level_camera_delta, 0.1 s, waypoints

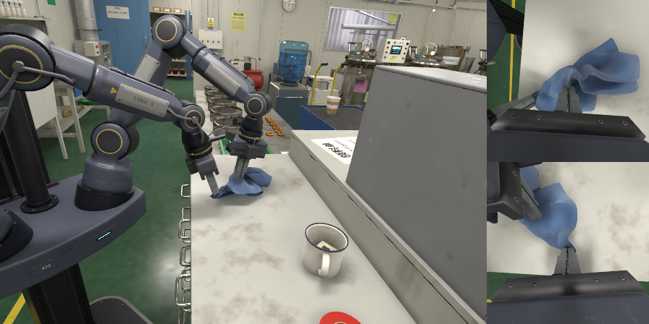R -55 405 658, 30 95 9, 30 0 -95, 2. L 11 401 735, -19 98 -8, 90 20 38, 2. Camera 456, 3 43 90, 100 -6 0

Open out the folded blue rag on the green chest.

R500500500500500499499 L500500500500500501537
